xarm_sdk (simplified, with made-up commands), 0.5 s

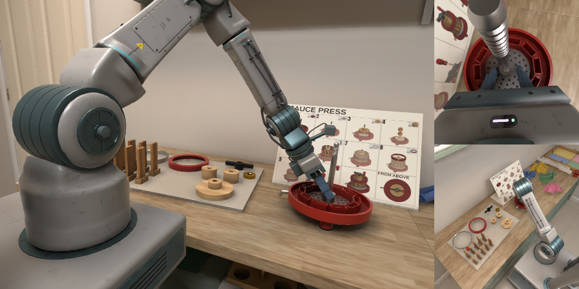R 514 -354 66, 18 -56 -81, -95 -30 0, 44. Base. Camera -193 -337 344, 89 38 -24, 41 -91 4
arm.set_servo_cartesian([513.9, -354.3, 65.8, -180.0, -36.0, -72.4])
arm.set_gripper_position(338)
base.move(0.0, 0.0, 0.0)

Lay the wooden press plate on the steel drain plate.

arm.set_servo_cartesian([500.7, -270.1, 101.3, -179.8, -36.0, -64.4])
arm.set_gripper_position(417)
base.move(-0.1, 0.0, 0.0)
